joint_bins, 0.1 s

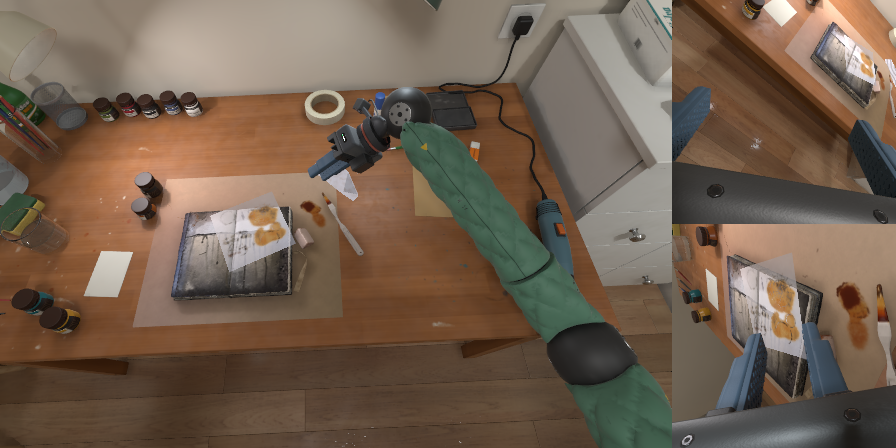R joints 51 44 -16 64 -94 82 22, 976 -571 132, 47 61 -63, -19 -63 -75, 30. L joints 63 50 -48 117 66 -63 -136, 814 154 279, 63 -54 -56, -40 -84 36, 110. Torso joints 532. Camera 662 -295 696, 33 -33 -89, -74 -68 -2

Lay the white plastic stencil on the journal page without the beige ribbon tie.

136 121 126 110 131 129 125 69 128 128 128 128 128 128 128 255 128
